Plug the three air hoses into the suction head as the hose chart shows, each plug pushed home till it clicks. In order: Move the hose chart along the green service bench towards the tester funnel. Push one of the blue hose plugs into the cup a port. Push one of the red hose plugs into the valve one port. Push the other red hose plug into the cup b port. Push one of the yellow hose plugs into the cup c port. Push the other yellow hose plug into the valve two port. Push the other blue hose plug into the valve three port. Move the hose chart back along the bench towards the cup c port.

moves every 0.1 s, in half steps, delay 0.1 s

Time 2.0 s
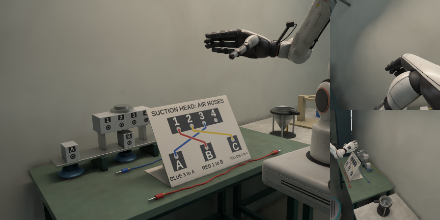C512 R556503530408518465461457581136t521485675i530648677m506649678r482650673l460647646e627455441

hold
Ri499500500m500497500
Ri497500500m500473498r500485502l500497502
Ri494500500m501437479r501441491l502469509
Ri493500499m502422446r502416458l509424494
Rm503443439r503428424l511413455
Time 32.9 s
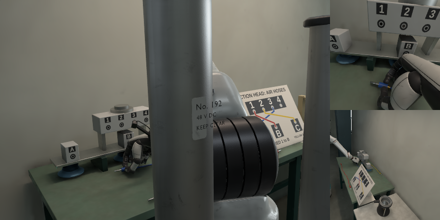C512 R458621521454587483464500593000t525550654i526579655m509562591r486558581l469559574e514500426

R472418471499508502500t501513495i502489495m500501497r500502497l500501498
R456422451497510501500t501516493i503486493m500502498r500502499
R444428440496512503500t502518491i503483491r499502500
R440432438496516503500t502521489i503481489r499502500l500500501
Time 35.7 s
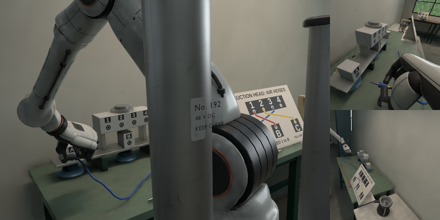C512 R423596485474590536582501557000t525550655i526579656m509564589r485561579l468560572e480476386

R495538554498510495500
R482510542
R484494521502500501500
hold
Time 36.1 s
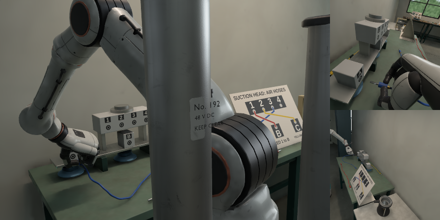C512 R421603496479591536586499552000t525550655i526579656m509564589r485561579l468560572e473488395

hold
Rt503522488i504480489m500501499l501500500
Rt503518491i503484492m500501497r500501498l500501498
Rt502514493i502488494
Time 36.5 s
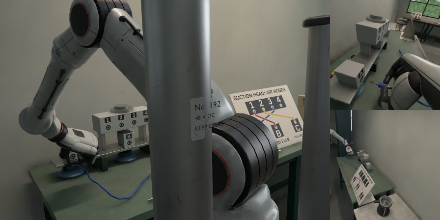C512 R421603496479591536586500552000t525550655i526579657m509564588r485561579l468560572e473488395

R504496502t502513494i502489495m500500499r500501499l501500499
Ri501488494m500500502l501499501
hold
Rr500500501
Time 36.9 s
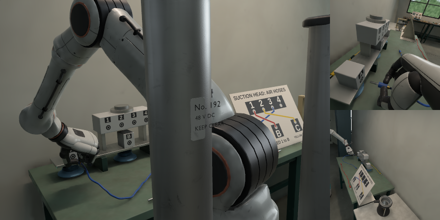C512 R421603497478591536586500552001t526550655i526579657m509565587r486562578l468560571e473488396

hold
hold
hold
hold
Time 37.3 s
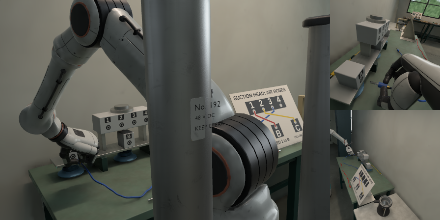C512 R421603496478591536586500552001t526550655i527579657m509565588r486562579l468560571e473488396

hold
R500498504
R495498509500498500500
R493498512
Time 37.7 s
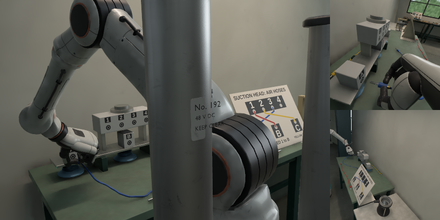C512 R421603497478591536585500552001t526550655i527579657m509565588r486562579l468560571e473488396

R492500514502498501500
R491500516
R491498516
R492496514
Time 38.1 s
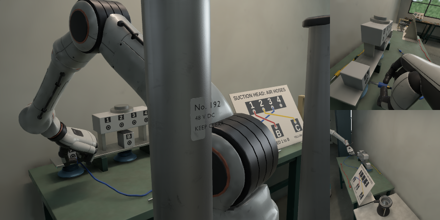C512 R419603501478590536585499553001t526550655i527579657m509565588r486562579l468560571e472491397

R496498512
R498498508
R497498505
hold
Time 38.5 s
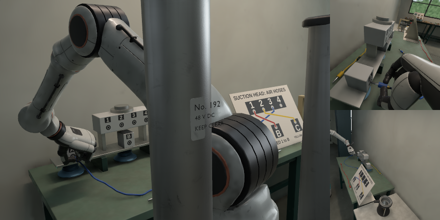C512 R417603503478590537585499553001t526550655i527579657m509565588r486562579l468560571e471493399

R502498501
hold
hold
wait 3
R505500498
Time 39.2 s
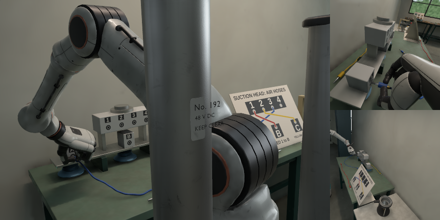C512 R417603503478590537585499553001t526550655i527579657m509565588r486562579l468560571e471493399

hold
R503498499
Rt502516492i502486492m500499501l501500501
Rt502519491i503483491
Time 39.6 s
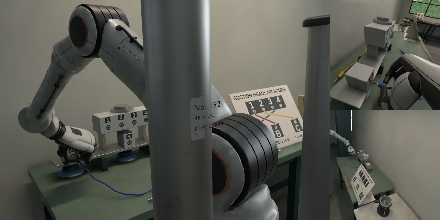C512 R417603503478590537585499553001t526550655i527579657m509565588r486562579l468560571e471493399

Rt501514493i501487493m500500499l501500500
R499498502m500500499
R493496501t501515492i494484489
R496498503t505515493i502486492
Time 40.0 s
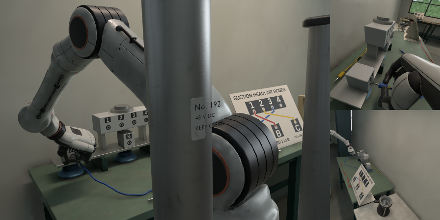C512 R416603503478590537585499553000t523550655i526579658m509564588r486562579l469560572e471493399

R497498505t504513494i502488493
R498498508m500500501
R497496510
R496496512t504514493i502487493
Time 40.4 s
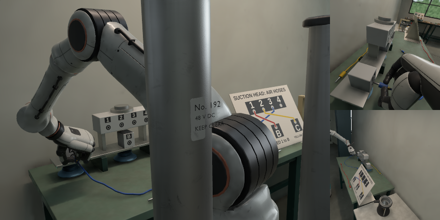C512 R415603504478590536585499553000t523550655i526579657m509564588r486562579l469560572e470495399

R493496512t505517492i503484491
R493498512t506519490i504482489
R492498514t506522489i504480488
R503498499t507524487i505478486
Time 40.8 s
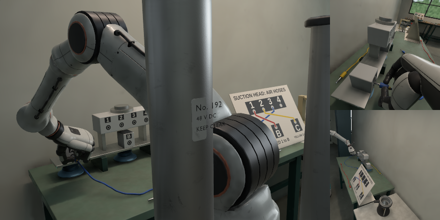C512 R415603505478590536585499553000t523551654i526579657m509564589r486562579l469560572e469496400

Rt505524487i505476485
hold
Rt504525487
hold
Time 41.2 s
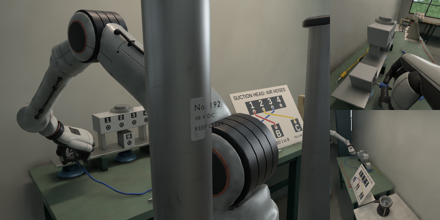C512 R415603505478590537585499553000t524550655i526579657m509564589r486562579l469560572e470495400

hold
R502496501t504526486i505475484
R503496499
hold
R501496498t504524487i505477485
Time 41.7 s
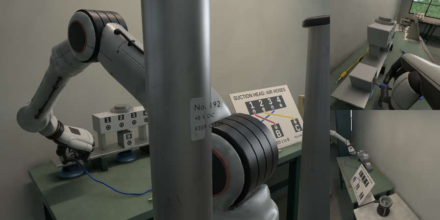C512 R415603505478590537585499553000t524551655i526579658m509564589r486562579l469560572e470495400

R500496500t503520490i504481488m500501498r500500499
R498496504t502516492i503484491m500501497r499501498l500501499
R496496507t502514493i503487492m500501498
R494496511t503516492i504484491m500500501r500500499l501500500
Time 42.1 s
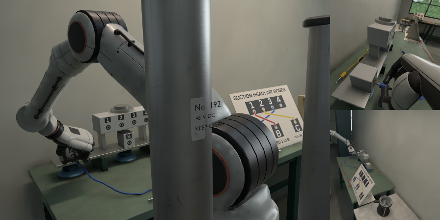C512 R415603505478591536585499553000t523551655i526579658m509565587r485562578l468561571e470495400

R493498512t504519491i504482489m500499502r500499501l501499501
R491498513t504521489i502479487
R503498499t506525487i500476484
R508500493t508525486i505475483
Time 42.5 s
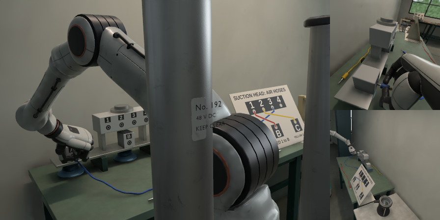C512 R413602507478590537585499553000t521551654i526579658m509564588r486561579l468560571e469497401

hold
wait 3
R502500496
R501498498
R494498506
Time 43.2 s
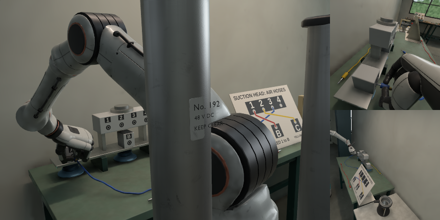C512 R414603506478590537585499553000t522551655i526579658m509564588r485561579l468560572e469496400

R489498517t506524487i505477484
R484498525t506520490i504480487
R480498528t507522489i505478486
R482498524t508524488i505476484
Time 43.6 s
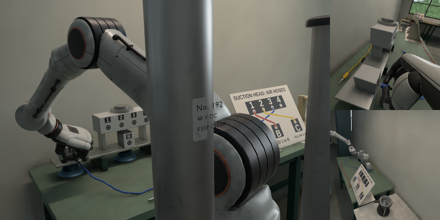C512 R413603508478591536585499553000t520551654i526579658m509564588r485561579l468560572e468499402

R486498517501498503500t509525487i505475483
R495498504t508525487
R500498500
hold
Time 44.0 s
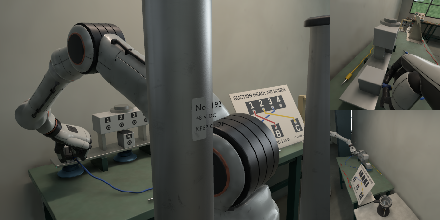C512 R411602510478590536585500553000t519551654i526580658m509564588r485561579l468560572e468501403

hold
R498498499t506519491i504480488
R499498497t502507497i501493496
R502498496t500499500i500501500
R503498495t499498500
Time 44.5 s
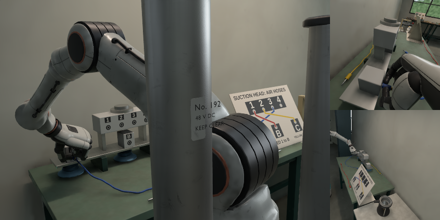C512 R411602510477590536585500553000t520551654i526580658m509564588r485561579l468560572e468500402

R504500493t500498500i500502500
R504500493t500498500i500502500
R506498494t501494500i499506499m500499503r500499502l500499502
R506498494t503494500i499508498m500499508l501496504
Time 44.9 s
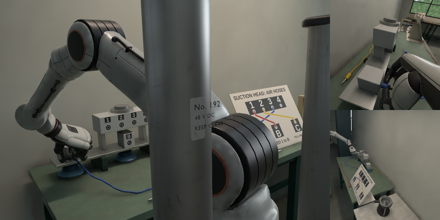C512 R411603509477590536584500554003t519549654i526583658m509564588r485561579l468560572e468499402

R508496489t504496500m500500510r500497508l501498505
R514496483t503500501i500502500m500500509r500498505l502498508
R516496479m500499508r500498509l501499507
R515496481t501501500i500498500m500500503r500499507l500500504
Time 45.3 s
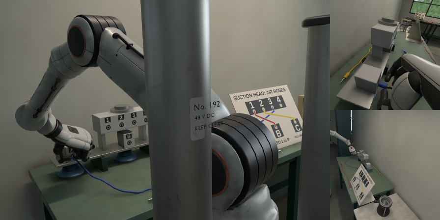C512 R413602507477590536584500554012t523544654i525590656m509563598r486558586l469557577e469497401

R513498484m500500503r500499506l500500502
R510498490t501500500m500500503l501500502
Rm500500503r500500502l501500502
Rm499499502l501500502
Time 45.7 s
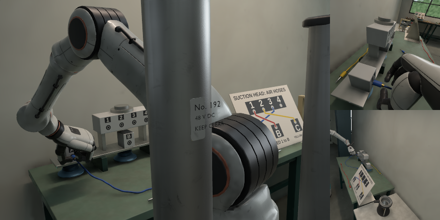C512 R415602504477590537584500554010t524545654i525589656m509562603r486557593l469556582e470493399

R503498499
Rl500499501
Rt500503500i500497500
Rt500505500i501495500
Rl501500500
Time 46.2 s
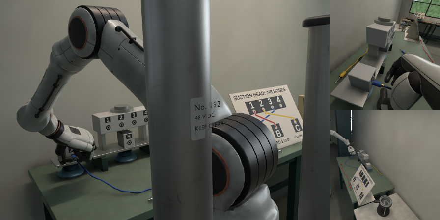C512 R415602504477590536584500554007t524546655i525588657m508561605r486557594l469555585e470493399

Rt500503500i501495500
Rt500503500i500495500
Ri500495500
Rt500503500i500495500
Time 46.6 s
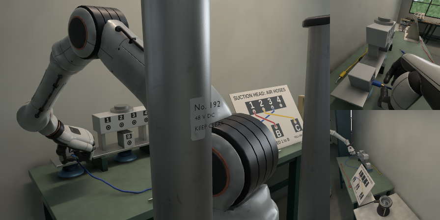C512 R415602504477590536584500554000t524550655i526582657m508561605r486557594l470555584e470493399

Rt500504500i501495500
Rt500504500i501495500
Rt500504500i500495500m500501501
Rt500504500i500499500
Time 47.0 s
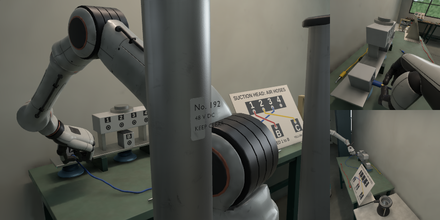C512 R415602504477590536584500554000t524554655i527577658m508561605r486557594l470555584e470493399

Rt501504498i501495497m500501500r500500499
Rt502513492i503486491m500500496r500500496l500501497
Rt503521486i504477484l501500496
Rt504524485i505475483m500500495r500500496l501501496
Rt503525484m500500495r500500496l501501496
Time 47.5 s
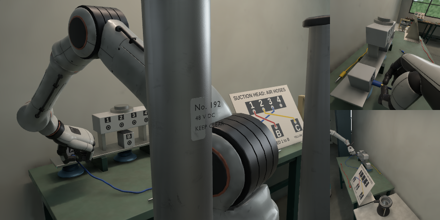C512 R416602503477590536585500553000t525555655i527577658m509562602r486557591l470556581e470493399

R499498502i505474483r500500496
R497498505m500500496r500501496l500501497
R494498511m500500496r500501496l500501497
R492498511
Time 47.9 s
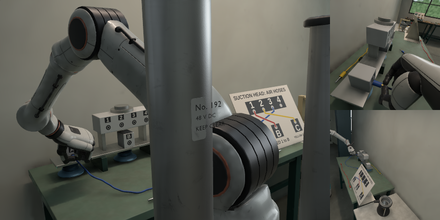C512 R415602504478590536585500553000t524555655i526577658m509562596r486558586l470557577e470494399

R492498511m500500496r500501496l500501497
Rm500500496r500501496l500501497
hold
Rm500501497r499502498l500501498
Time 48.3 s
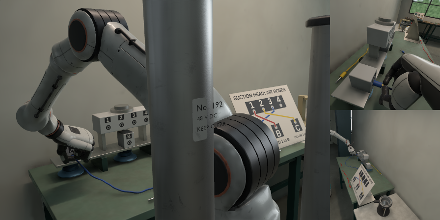C512 R415602504478590536585499553000t523555655i526577658m509562591r486559581l469559573e470495399

R495498509
R499498502
R502498496
hold
hold
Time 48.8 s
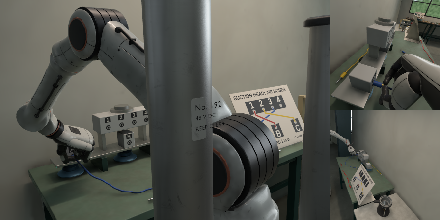C512 R415602504477590537585500553000t523555655i526577658m509563589r486560580l469560572e470494399

hold
R502500496t503513493i503486492
Rt500500499i500499500
R503500495t500499500i500501500
Rt499498500i499502500
R505498496t500497500i500503500
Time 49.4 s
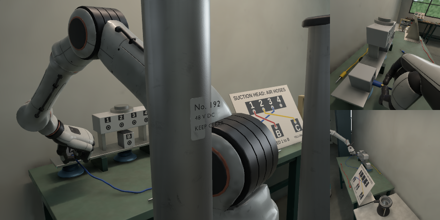C512 R415602504477590536585500553000t523555655i526578658m509563589r486560580l469560572e470494399

R505498496t500496500i500503500
Rt501492500i499508499m500499506r500499502l501498504
R505498496t501488500i498512499m500498510r500497509l500498504
R506494494i498511499m500499512l501497508
